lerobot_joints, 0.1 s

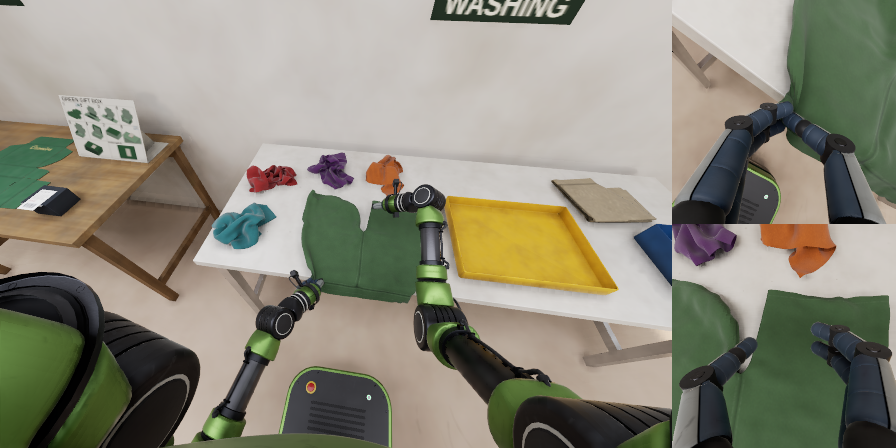R joints -3 26 85 43 -82 74, 735 -105 122, 61 8 -79, 17 -98 4, 59, tips 0 -39 145, 12 38 146, -12 38 146. L joints -12 -33 126 35 -33 102, 422 141 28, 64 8 -76, 44 -85 28, 0, tips 0 7 145, 12 1 146, -12 -5 146. Torso joints 571. Base. Head 8 52. Camera 106 10 790, 61 9 -79, 14 -99 0
{"right_j1.pos": -3.2, "right_j2.pos": 25.9, "right_j3.pos": 85.5, "right_j4.pos": 42.7, "right_j5.pos": -81.9, "right_j6.pos": 73.6, "right_grip.pos": 47, "right_thumb_x.pos": 0.0, "right_thumb_y.pos": -38.7, "right_thumb_z.pos": 145.1, "right_index_x.pos": 11.5, "right_index_y.pos": 37.5, "right_index_z.pos": 146.4, "right_middle_x.pos": -11.5, "right_middle_y.pos": 37.9, "right_middle_z.pos": 146.3, "left_j1.pos": -12.1, "left_j2.pos": -33.1, "left_j3.pos": 126.3, "left_j4.pos": 35.2, "left_j5.pos": -33.4, "left_j6.pos": 101.6, "left_grip.pos": 0, "left_thumb_x.pos": 0.0, "left_thumb_y.pos": 7.1, "left_thumb_z.pos": 144.7, "left_index_x.pos": 11.5, "left_index_y.pos": 1.1, "left_index_z.pos": 146.1, "left_middle_x.pos": -11.5, "left_middle_y.pos": -4.8, "left_middle_z.pos": 146.4, "t1.pos": 570.8, "forward.pos": 0.0, "left.pos": 0.0, "turn_left.pos": 0.0, "pan.pos": 8.0, "tilt.pos": 52.0}

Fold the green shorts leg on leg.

{"right_j1.pos": -3.2, "right_j2.pos": 25.9, "right_j3.pos": 85.4, "right_j4.pos": 42.7, "right_j5.pos": -81.9, "right_j6.pos": 73.6, "right_grip.pos": 47, "right_thumb_x.pos": 0.0, "right_thumb_y.pos": -39.0, "right_thumb_z.pos": 145.2, "right_index_x.pos": 11.5, "right_index_y.pos": 38.4, "right_index_z.pos": 146.2, "right_middle_x.pos": -11.5, "right_middle_y.pos": 38.3, "right_middle_z.pos": 146.3, "left_j1.pos": -14.5, "left_j2.pos": -33.1, "left_j3.pos": 126.4, "left_j4.pos": 32.6, "left_j5.pos": -32.5, "left_j6.pos": 104.7, "left_grip.pos": 0, "left_thumb_x.pos": 0.0, "left_thumb_y.pos": -7.3, "left_thumb_z.pos": 137.6, "left_index_x.pos": 11.5, "left_index_y.pos": 11.8, "left_index_z.pos": 140.8, "left_middle_x.pos": -11.5, "left_middle_y.pos": 7.5, "left_middle_z.pos": 141.4, "t1.pos": 570.8, "forward.pos": 1.8, "left.pos": 3.4, "turn_left.pos": 0.4, "pan.pos": 8.0, "tilt.pos": 52.0}
